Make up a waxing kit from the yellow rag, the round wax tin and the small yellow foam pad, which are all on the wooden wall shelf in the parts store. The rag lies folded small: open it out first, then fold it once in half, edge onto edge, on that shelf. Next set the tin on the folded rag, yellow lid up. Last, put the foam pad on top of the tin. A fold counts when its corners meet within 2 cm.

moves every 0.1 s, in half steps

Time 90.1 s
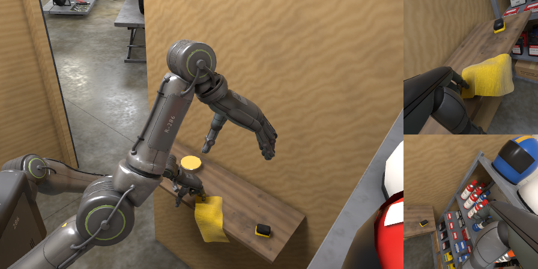C535 R527605396500600500599500510114t518487647i525624648m505625649r485625645l467623622e461615354 L502758488496600496407495464073t518506648i517382649m507448589r488452578l474454571e415753500

L450506450481500501500i502507501
Li502507501
L487506486
hold
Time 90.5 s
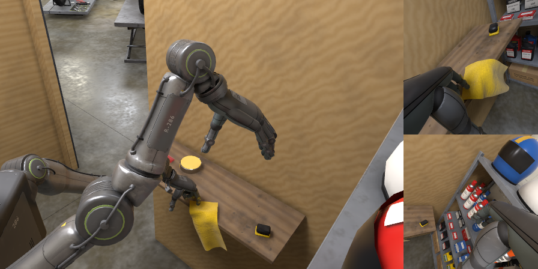C535 R527605396500600500599500510114t518487647i525624648m505625649r485625645l467623622e461615354 L498757484498600490407494464072t518506648i518383649m507448589r488452578l474454571e411756501

hold
hold
hold
Li501505502
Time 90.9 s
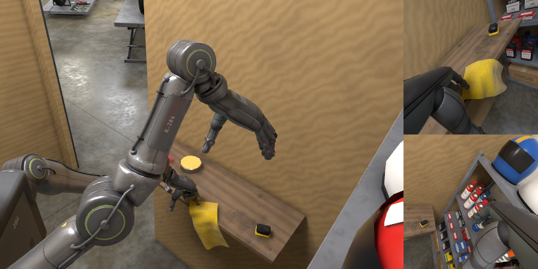C535 R527605396500600500599500510114t518487647i525624648m505625649r485625645l467623622e461615353 L498757483497599490407494464072t518506648i519383649m507448589r488452578l474454571e411755501

hold
L500508500
L514508517502502508500
L531508535510502510500i500504501
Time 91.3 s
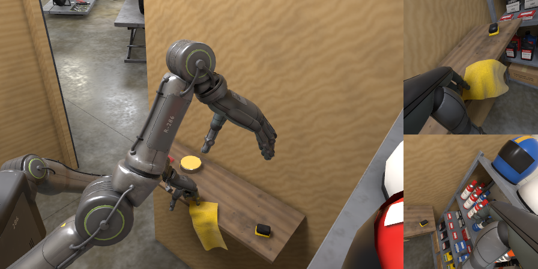C535 R527605396500600500599500510114t518487647i525624648m505625649r485625645l467623622e461615353 L499757484497600491407494465070t518506648i520388651m507448589r488452578l474454571e411755501

L549508556517502514500
L561510572522500514500i498498499
L566510581520500513500i498495499
L568512584517500511500i499493498
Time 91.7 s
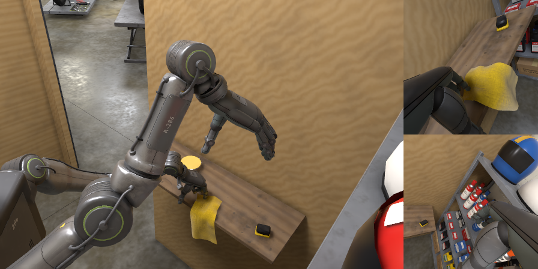C535 R527605395500600500599500510114t518487647i525624648m505625649r485625645l467623622e461615354 L508757495493600502407494465070t518506648i518388651m507448589r488452578l474454571e418751501

L566510588i499493498
L566510588i500494498
L565510590i500494499
L566508588i500495499
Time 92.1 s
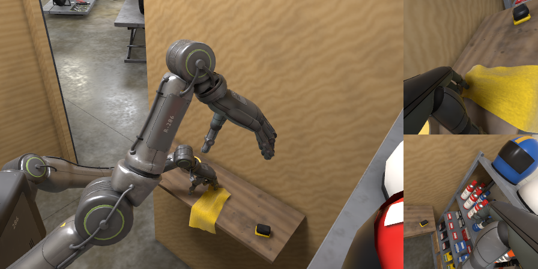C535 R527605396500600500599500510114t518487647i525624648m505625649r485625645l467623622e461615354 L519757509491599505407493465073t518506648i517382649m507448589r488452578l474454571e424744503

L566508588
L565508585
L558508579i501499500
L548504567
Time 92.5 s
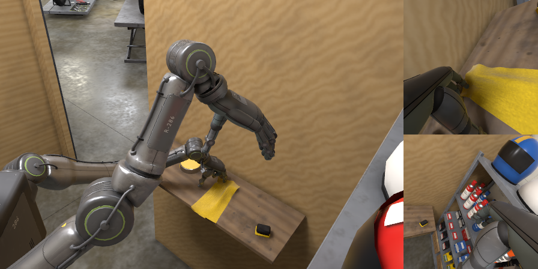C535 R527605396500600500599500510114t518487647i525624648m505625649r485625645l467623622e461615354 L529757522491599505407493465073t518506648i517380649m507448589r488452578l474454571e430735506

L528482545i501500500
L507456520501496503500
L475428496503492499500i500501500
L447408476505484496500
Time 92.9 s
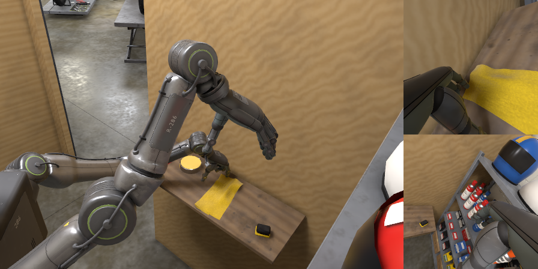C535 R528606396500600500599500510114t518487647i525624648m505625649r485625645l467623622e461615353 L531751525490599505407493463073t518506648i518381649m507448589r488452578l474454571e433730507

L420404464505480491500i500501501
L409408458505476491500
L415420463505478491500i500501500
L432436470504482493500
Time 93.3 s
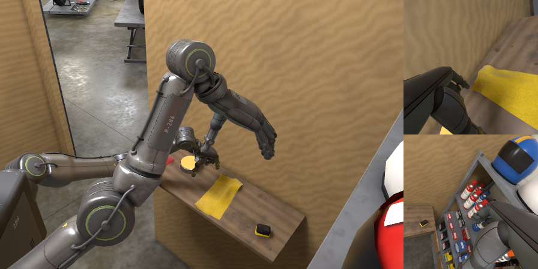C535 R527605396500600500599500510114t518487647i525624648m505625649r485625645l467623622e461615353 L518738520495600507412499452072t518506648i518383649m507448589r488452578l474454571e427731512

L456460481
hold
hold
hold
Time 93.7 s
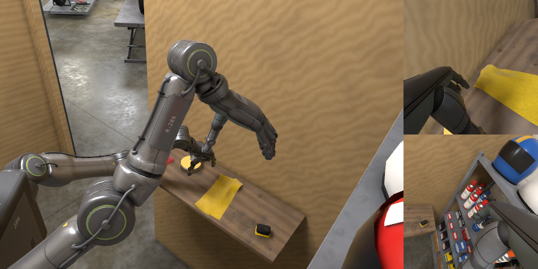C535 R528605396500600500599500510114t518487647i525624648m505625649r485625645l467623622e461615353 L514734518496600508414501449073t518506648i518382649m507448589r488452578l474454571e425731514

hold
hold
hold
L506510492498490499500
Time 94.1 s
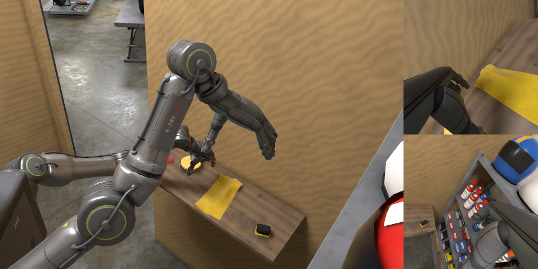C535 R527605396500600500599500510114t518487647i525624648m505625649r485625645l467623622e461615353 L514734518496600508414500449073t518506648i518382649m507448589r488452578l474454571e425731514

L518524487496478498500
L534542480495466497500
L542552477493460496500
L546558473494456494500
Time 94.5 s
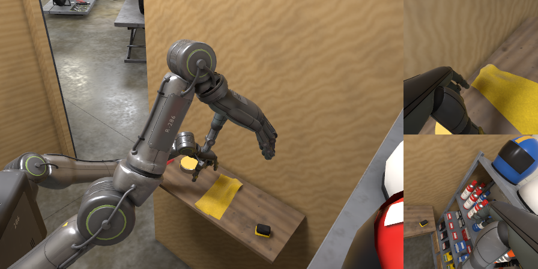C535 R527605396500600500599500510114t518487647i525624648m505625649r485625645l467623622e461615353 L519741516496600503424499435073t518506648i518382649m507448589r488452578l474454571e430734507

L546558473494454494500
L541558474494456494500
L535556478496462495500
L525554484497472496500
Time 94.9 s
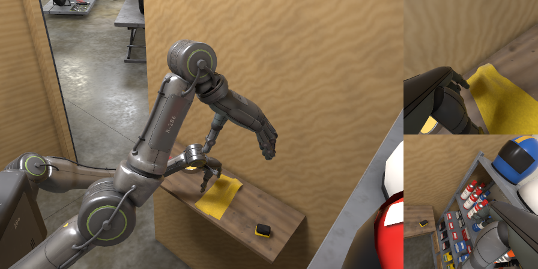C535 R528605396500600500599500510114t518487647i525624648m505625649r485625645l467623622e461615353 L526750512498600499441498419073t518506648i518382649m507448589r488452578l474454571e436738496

L515550490
L506546494
L500542496
L499530493500508500500
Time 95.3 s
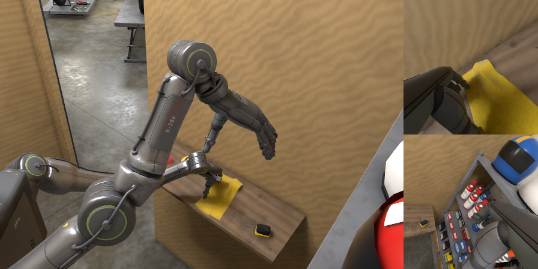C535 R527605396500600500599500510114t518487647i525624648m505625649r485625645l467623622e461615353 L528757511499600499445498417073t518506648i518382649m507448589r488452578l474454571e436742492

L502516488500518500500
L504508484500528500500
L508506481500536500500i501502501
L508506481497540501500
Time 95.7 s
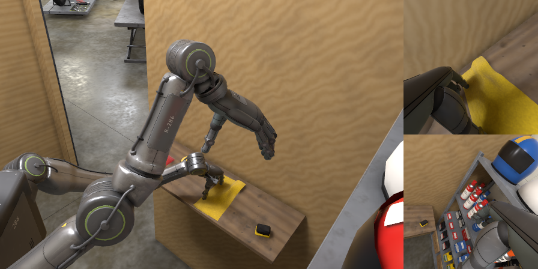C535 R527605396500600500599500510114t518487647i525624648m505625649r485625645l467623622e461615353 L529758510499600500434499425073t518505648i517381649m507448589r488452578l474454571e435743492

L508506481497542501500t500501499i501503501
L506506480497542501500
L505506478499542502500i502504501
L503506477499542502500t500501500
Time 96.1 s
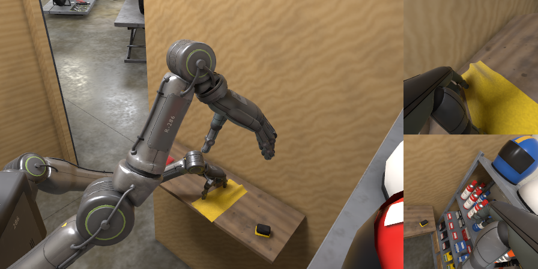C535 R527605396500600500599500510114t518487647i525624648m505625649r485625645l467623622e461615354 L531758507499600500419499441074t518506648i517381649m507448589r488452578l474454571e433743495

L502506476499542502500
L502506476497542501500i503504501
L500506475497542501500t500501500
L500506475497542501500t500502500i503502501
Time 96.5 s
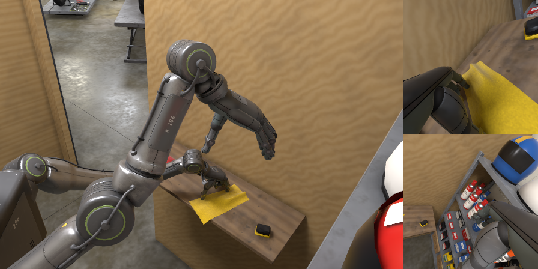C535 R527605396500600500599500510114t518487647i525624648m505625649r485625645l467623622e461615353 L531758504500600500409500458073t518507648i518382649m507448589r488452578l474454571e431743497

L498506474498542504500t500502500
L495506475498542504500t500502500
L494506474498542504500i501502501
L494506474499542502500
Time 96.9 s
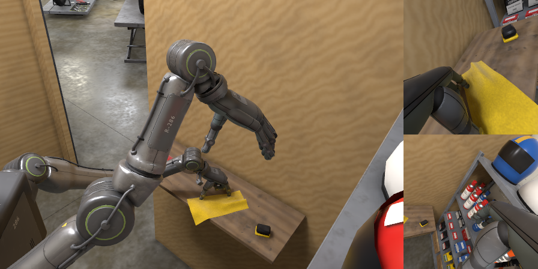C535 R527605396500600500599500510114t518487647i525624648m505625649r485625645l467623622e461615353 L532758500499600501402500481076t518509648i518380649m507448589r488452578l474454571e430742499

L494506474499542502500
L494506474499542502500
L491506475498542504500
L489506474498542504500
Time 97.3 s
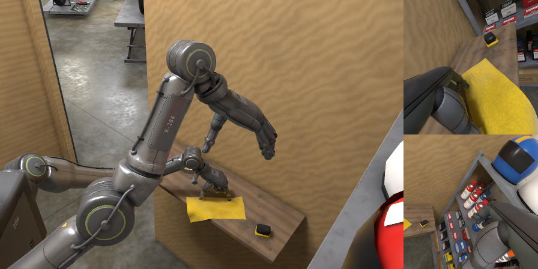C535 R527605396500600500599500510114t518487647i525624648m505625649r485625645l467623622e461615353 L531758497500600501400500503076t518509648i518381649m507448589r488452578l474454571e429742500

L486506475498542504500
L486506475498542504500t500499500i501503501
L486506475498542504500
L485506474499542502500i501504501
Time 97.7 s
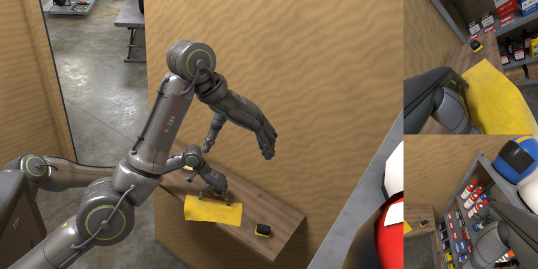C535 R527605396500600500599500510114t518487647i525624648m505625649r485625645l467623622e461615353 L530758493500600501403500525075t518508648i518380649m507448589r488452578l474454571e429740502

L484506475501542503500
L482506474501542503500
L481504476500542504500i502504501
L478506477500542504500i502504502
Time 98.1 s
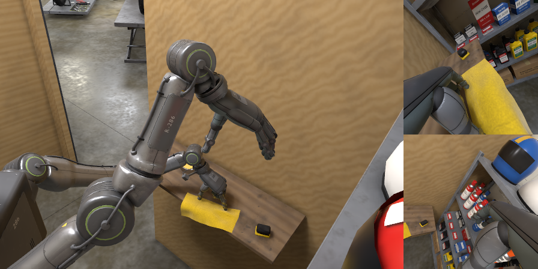C535 R527605396500600500599500510114t518487647i525624648m505625649r485625645l467623622e461615353 L528758489500600501411500546075t517508648i518382649m507448589r488452578l474454571e429739502

L478506477500540504500i502505502
L479506480501538503500
L483506482501532503500
L486506488501522503500t501501500
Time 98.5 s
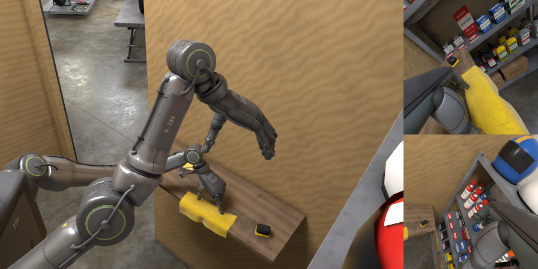C535 R527605396500600500599500510114t518487647i525624648m505625649r485625645l467623622e461615353 L526758487501600501420500560074t517508648i517382650m507448589r488452578l474454571e430738503

L490506493
Li502503501
hold
Lt501499501i502502501
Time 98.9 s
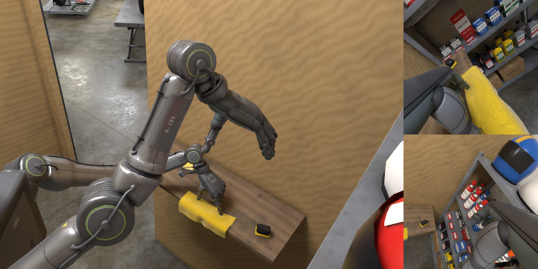C535 R527605396500600500599500510114t518487647i525624648m505625649r485625645l467623622e461615353 L525758486501600500423500564075t518509648i518383650m507448589r488452578l474454571e430738503

hold
Li502501501
Lt501500500i502499500
Lt500496501i500502501m500500499r500500499
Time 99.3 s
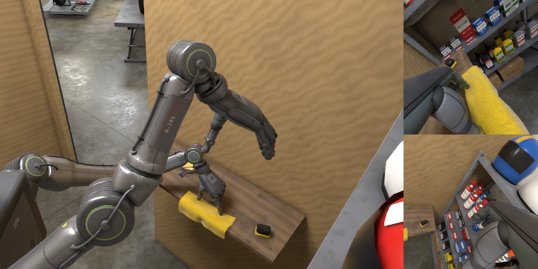C535 R527605396500600500599500510114t518487647i525624648m505625649r485625645l467623622e461615353 L525758486500600501423500564074t518508648i518382650m507448589r488452578l474454571e430738503

Lt500492502i500507502m500500496r500500496l501499497
L496506498501502503500i500507502
L496506498m500500496r500500496l501499497
Lt501491501i501509502m500500496r500500497l501499497
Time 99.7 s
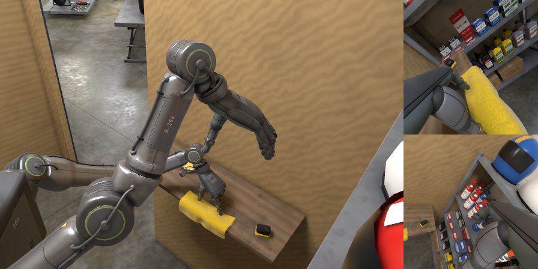C535 R527605396500600500599500510114t518487647i525624648m505625649r485625645l467623622e461615353 L525758486500600501423500564069t518504649i517385650m507448584r488452574l475453567e431738502

Lt501486502i501514503m500500496r500500497l501499497
Li501512502m500500496r500499497l500499497
Lt500493501i500508501m500500496r500499497l500500497
Lt500499500i500503500m500500496r500499497l500499497
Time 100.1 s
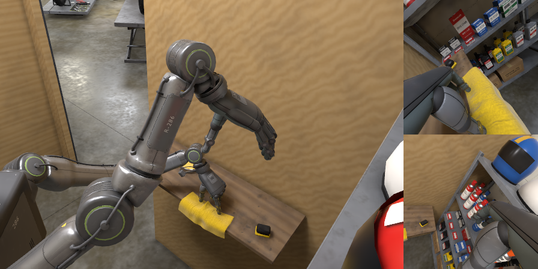C535 R527605396500600500599500510114t518487647i525624648m505625649r485625645l467623622e461615354 L525758486500600500424500565057t518495651i517392652m507448578r489451570l475452563e431738502

L487510491t500502500i501500500m500500497r499499497
L476510478t500504499i500498500m500499497l500499498
L465510463t501506498i501496499m500498499r499498499l500499499
L460510456t501506499i501496499m500499501r500499500l500500501
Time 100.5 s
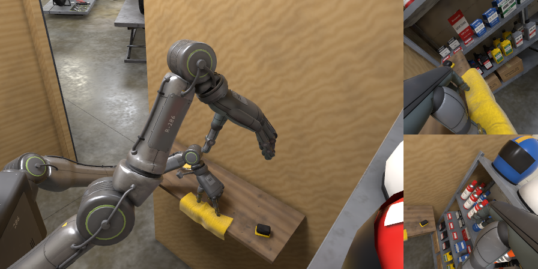C535 R527605396500600500599500510114t518487647i525624648m505625649r485625645l467623622e461615354 L522758483500600501423500564064t517499649i516388651m507447575r488450567l474451561e429740502

L466508461m500500503r500500502l501501502
L476508473t501503499i501496499m500501503r500501503l501501503
Lt502500500i502497500m500501503r500501503
Lt502498500i502498500r500500501
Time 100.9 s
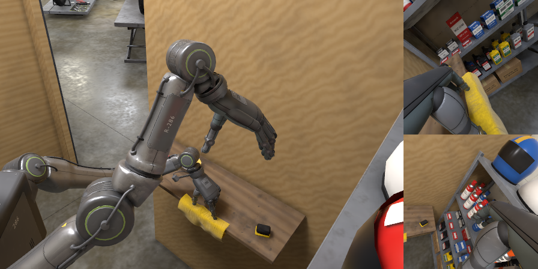C535 R527605396500600500599500510114t518487647i525624648m505625649r485625645l467623622e461615353 L519758479501600501423500564068t517503649i516387651m507448579r488451571l475452564e427743501

L495508497t501499500i502498499
Lt501500500i501499500
Lt501501500i501498499m500500501r500500501l500501501
Lt501502500i501497499m500500502r500501502l500501502
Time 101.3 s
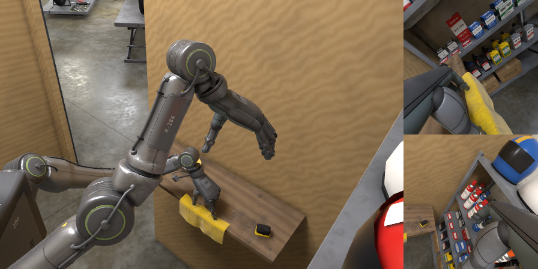C535 R527605396500600500599500510114t518487647i525624648m505625649r485625645l467623622e461615353 L519758479501600500424500564068t517503649i516387651m507448580r488450571l474452565e427743501

Lm500500503r500501503l501501502
Lt501502500m500500503l501500502
Lt501501500r500500502l501500502
Lt500499500i501497499r500500501l500500501
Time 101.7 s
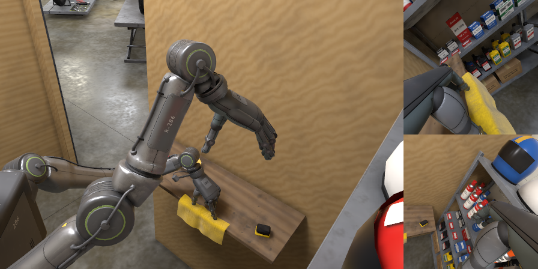C535 R527605396500600500599500510114t518487647i525624648m505625649r485625645l467623622e461615353 L519758479501600500424500564070t518505649i516387651m507448583r488451574l475453567e427743501

Lt500497501i501498500m500500499r500500499l500500499
Li501499500m500500498r500500498
Lm500500497r500500497l500499498
Lt501496500i502502500r500499497l500499498
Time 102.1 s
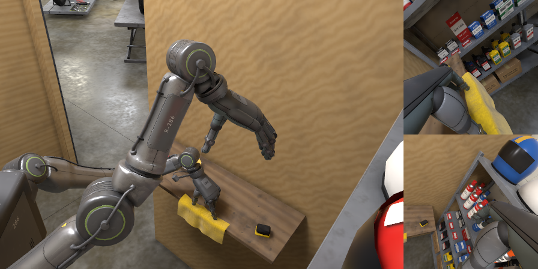C535 R527605396500600500599500510114t518487647i525624648m505625649r485625645l467623622e461615353 L519758479500600501423500564069t517504649i516386651m507448581r488451572l474452565e427743501

Lt501494501i502504501m500500497r500499497l501499497
Lt501493501i502505501m500500496r500499497
Li501503501l500500498
L504508509t500498500i501501500m501500500l500500499
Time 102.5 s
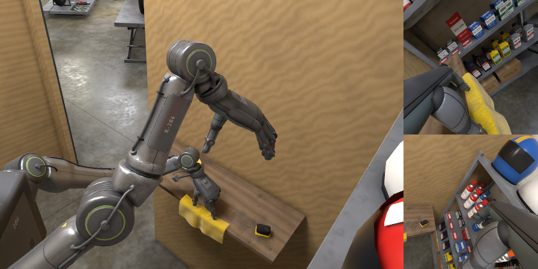C535 R527605396500600500599500510114t518487647i525624648m505625649r485625645l467623622e461615353 L519758479500600500424500564064t518500650i517389651m507448577r488450569l474452563e427743501

L517508523t500504499i501495499m500500506r500501502l501501503
L529508538t500508499i501492498m500500507r500502508l501502507
L536508547t500509498i500490497m499500507
L541508550t499507499i499492498m500500506r500501505
